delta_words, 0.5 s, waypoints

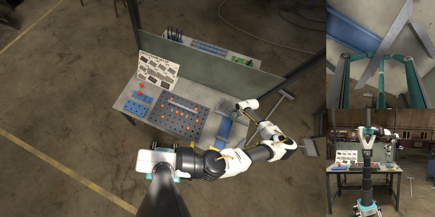R 625 1155 364, 0 100 1, 42 -1 91, 15, tips 0 -25 198, 4 6 196, -5 6 195. Base. Camera 2040, -1 93 36, 100 1 0

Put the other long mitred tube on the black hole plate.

R left 11 up 48 near 12 tipaway 0 open 8t500538486i494473492m506474492 B500500500
